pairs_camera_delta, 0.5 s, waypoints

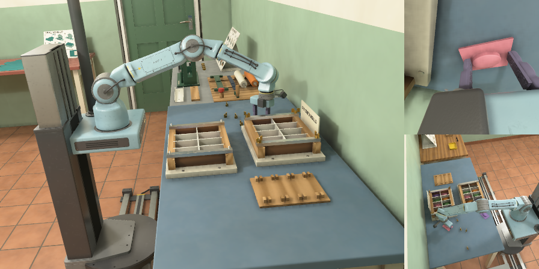R 281 -74 1622, 6 92 39, -67 -25 70, 58. Base. Camera 603, -7 -92 -39

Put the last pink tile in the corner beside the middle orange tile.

position x=-1 y=+1 z=+1 rotation rx=-0.1 ry=+0.2 rz=-0.5 grip=-43 | base forward=+0 left=+0 turn_left=+0.0
